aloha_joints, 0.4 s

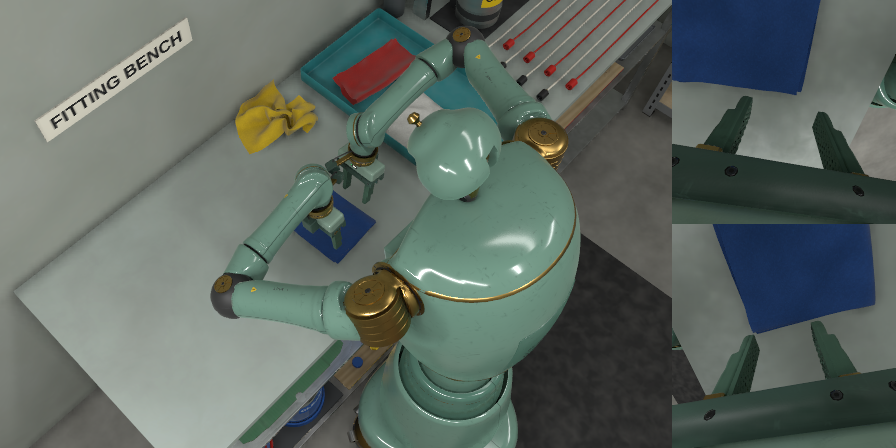R joints 100 29 -108 115 106 -77 17, 435 -66 862, -5 15 -99, 100 0 -5, 54. L joints 74 29 -80 117 113 -116 33, 405 74 860, -12 -6 -99, -99 1 11, 63. Torso joints 289. Base. Camera -160 648 2330, 34 -36 -87, -72 -69 1
[1.287, 0.509, -1.389, 2.041, 1.971, -2.029, 0.582, 0.57, 1.742, 0.514, -1.883, 2.000, 1.854, -1.341, 0.301, 0.49, 0.289, 0.000, 0.000, 0.000]

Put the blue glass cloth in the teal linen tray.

[1.304, 0.491, -1.330, 1.904, 2.003, -2.048, 0.479, 0.63, 1.748, 0.486, -1.859, 1.869, 1.973, -1.389, 0.174, 0.61, 0.290, 0.000, 0.000, 0.000]
